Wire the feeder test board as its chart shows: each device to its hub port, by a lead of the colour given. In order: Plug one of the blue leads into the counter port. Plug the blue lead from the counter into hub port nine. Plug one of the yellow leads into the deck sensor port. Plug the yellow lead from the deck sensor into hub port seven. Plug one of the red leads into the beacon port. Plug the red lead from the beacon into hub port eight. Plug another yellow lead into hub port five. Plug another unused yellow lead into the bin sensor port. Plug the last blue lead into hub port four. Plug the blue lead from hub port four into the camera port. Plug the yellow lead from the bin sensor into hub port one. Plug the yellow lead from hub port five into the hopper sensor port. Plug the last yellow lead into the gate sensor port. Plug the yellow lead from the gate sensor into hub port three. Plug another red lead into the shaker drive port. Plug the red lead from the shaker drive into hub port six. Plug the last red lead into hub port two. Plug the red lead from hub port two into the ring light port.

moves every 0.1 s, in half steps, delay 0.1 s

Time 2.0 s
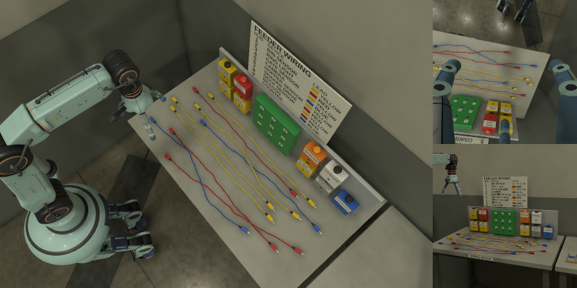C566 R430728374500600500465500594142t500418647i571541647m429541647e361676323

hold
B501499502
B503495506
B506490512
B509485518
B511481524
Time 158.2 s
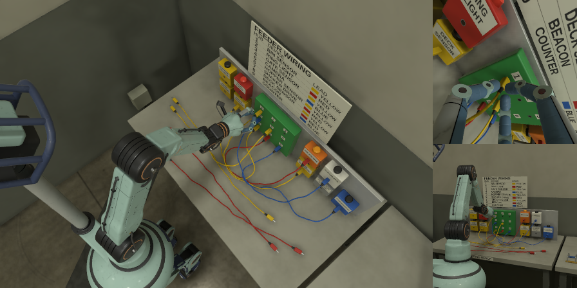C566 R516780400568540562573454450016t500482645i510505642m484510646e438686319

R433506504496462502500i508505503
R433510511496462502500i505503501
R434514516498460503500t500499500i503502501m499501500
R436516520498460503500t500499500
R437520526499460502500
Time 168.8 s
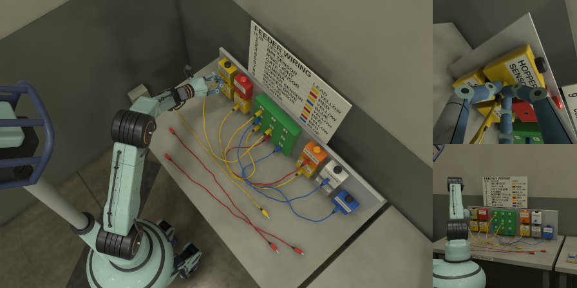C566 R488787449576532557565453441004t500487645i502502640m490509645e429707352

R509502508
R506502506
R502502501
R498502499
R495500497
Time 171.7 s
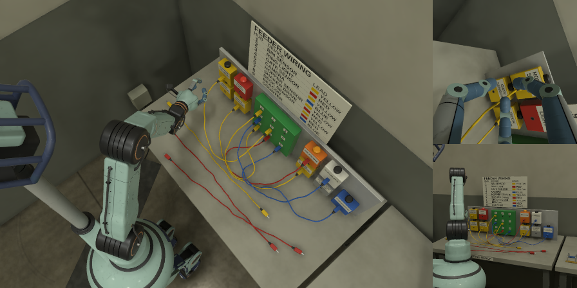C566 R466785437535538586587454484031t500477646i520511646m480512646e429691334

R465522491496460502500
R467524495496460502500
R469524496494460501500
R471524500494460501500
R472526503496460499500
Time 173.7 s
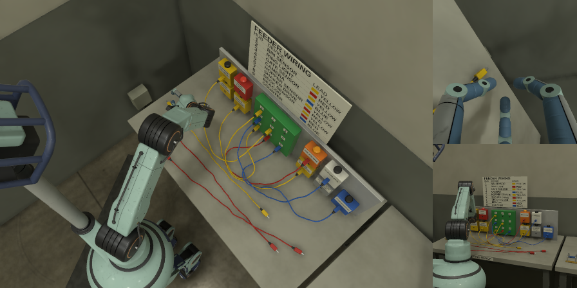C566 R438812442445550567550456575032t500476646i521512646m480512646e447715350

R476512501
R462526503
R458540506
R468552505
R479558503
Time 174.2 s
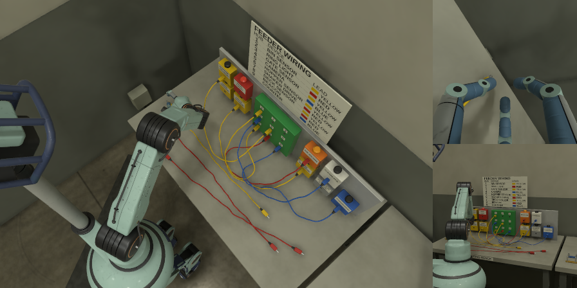C566 R431817443445550567550456575032t500476646i521512646m480512646e444717353

R492548502
R497534501t500504500i497498500m503498500
R500522500t500504499i495497498m505496498
R500510500t500503500i497498500m503498500
R500506500t500503501i497498501m503498501
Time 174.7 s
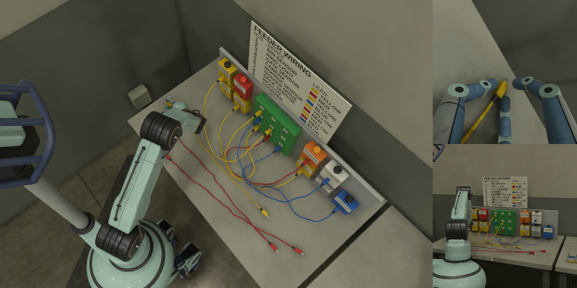C566 R428828443445550567550456575026t500479646i518511646m482511646e445724358

R500506500t500503501m502499501
Rt500499501i499499500m500499500
Rt500506497i490494495m510493495
Rt500510495i486492492m514491492
Rt500515493i481489488m519488488
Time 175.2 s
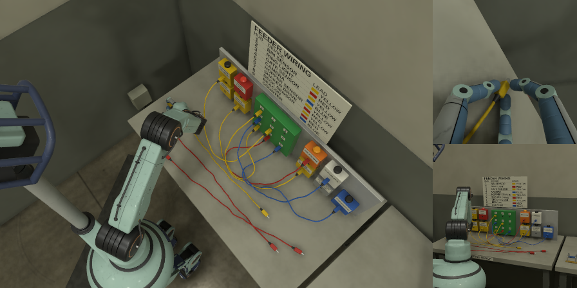C566 R428829443445550567550456575016t500484646i514508646m487509646e445725358

Ri487493492m516487490
R500496500t500510495i493496496m512489492
R500492500i494496497m512488492
R500482500i495496497m513488491
R500470500m513487491
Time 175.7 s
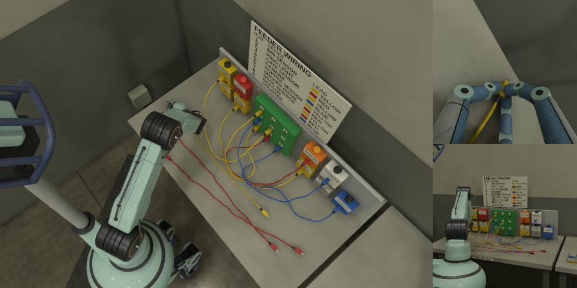C566 R428829443445550567551456575007t500486645i505503642m489509645e445724358

R500456500
R500448500
R500456500
R500468500
R500482500i495497497m512487491
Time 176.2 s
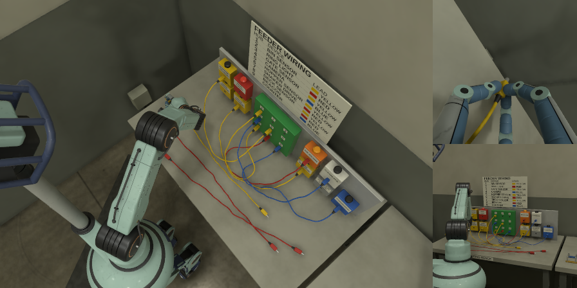C566 R428818443445550567551456574007t500486645i505503642m489509645e443717354

hold
hold
Rm511486491
R500498500
R504486501
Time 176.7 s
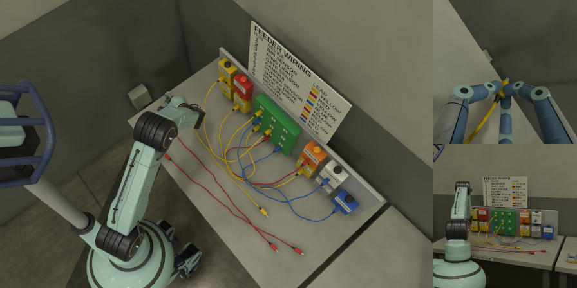C566 R428816443445550567550456575007t500485645i505503642m489508645e443715353

R512472501
R529460503500504500500
R546456507501508498500t500511495i496498498m511486491
R543466507505518496500
R531482504506528494500
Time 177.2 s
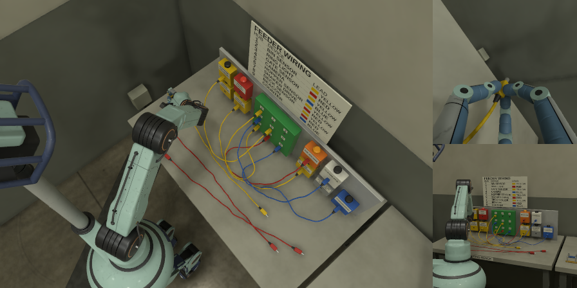C566 R435808444447550568552456573007t500485645i505502641m488508645e443711349

R523490501507534493500t500513494i496497497m512485490
R522494500507536493500
R522498500506534492500t499515492i494496496m515484488
R523500501506534492500t499517491i492495495m517483486
R524502504506534492500t499517490i491495494m518482485
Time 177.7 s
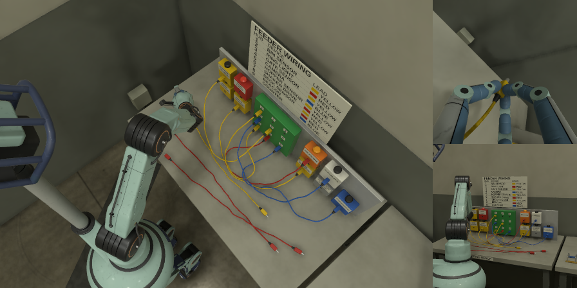C566 R442805445472548583568448552006t500485645i504502641m488507645e440705345

R524504504506534492500t499516492i494496496m516483487
R524506504504534491500t499517490i492495494m518482484
R526506505504534491500t499517490
R527508503502536489500t499518490i493495495
R525510502502536489500t499518490i493496495
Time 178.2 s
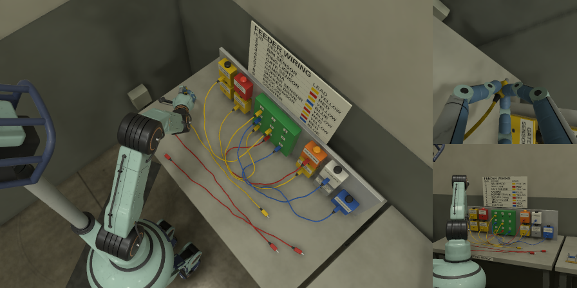C566 R450806446503545589576441527006t500485645i504502641m488507645e435704347

R525512502502538489500
R528514502502538489500
R528514502501536488500
R528514502501536488500
R529512503501538488500t499517491i494496496m518481485
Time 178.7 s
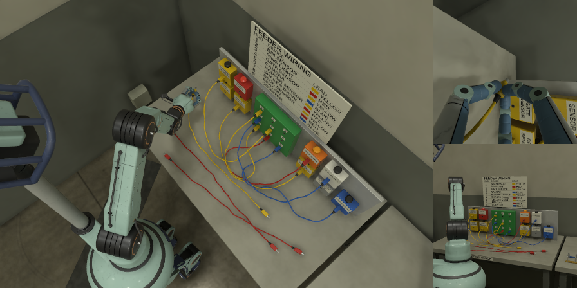C566 R459809446536542583575434501006t500485645i504502641m488507645e429707352

R531512504498538489500
R531514504498536489500
R534514503498536489500t499518490i495497496
R536512504498536489500
R538512504497536491500
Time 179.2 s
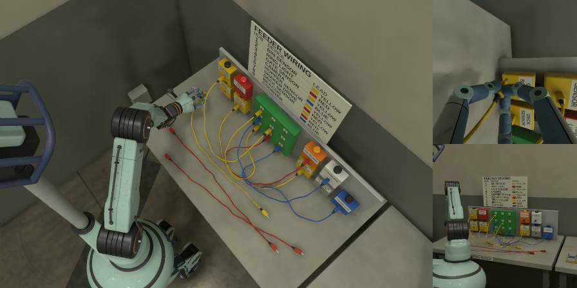C566 R468813446565539565565427479006t500485645i504502641m488507645e424715359

R542514502497532491500t499518490i496497497m518480484
R545514501497524493500
R544512498498514496500t499512494i503501502m512484490
R535506497499506497500t499512494m511485490
R518502498t499514493m512484490
